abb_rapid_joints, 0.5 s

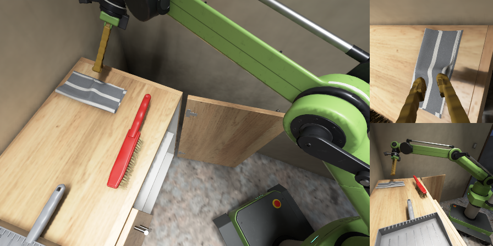R joints -22 63 89 36 91 -45, 915 516 887, -25 53 -81, 86 -26 -44, 19. Torso joints 43. Camera 428 497 1384, 36 -26 -90, -43 -90 9
MoveAbsJ [-22.2,62.9,88.6,35.6,90.9,-44.7], vmax, fine, tool0;
g_MoveTo 18.5;
Set_torso [42.8];

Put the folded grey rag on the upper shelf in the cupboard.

MoveAbsJ [-24.9,57.9,87.5,26.3,88.4,-61.7], vmax, fine, tool0;
